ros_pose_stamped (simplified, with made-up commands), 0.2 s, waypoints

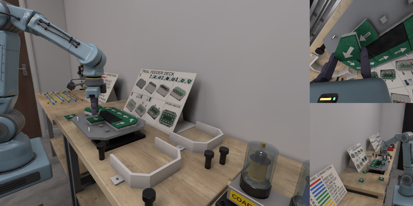R 351 -230 129, 0 0 -100, 48 88 0, 54. Base. Camera 115 -850 315, 64 72 -26, 75 -66 2
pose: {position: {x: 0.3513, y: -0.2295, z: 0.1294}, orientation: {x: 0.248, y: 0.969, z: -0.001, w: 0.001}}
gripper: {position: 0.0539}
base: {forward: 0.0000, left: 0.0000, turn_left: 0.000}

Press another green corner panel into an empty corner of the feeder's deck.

pose: {position: {x: 0.3581, y: -0.2737, z: 0.1223}, orientation: {x: 0.107, y: 0.994, z: -0.005, w: 0.004}}
gripper: {position: 0.0448}
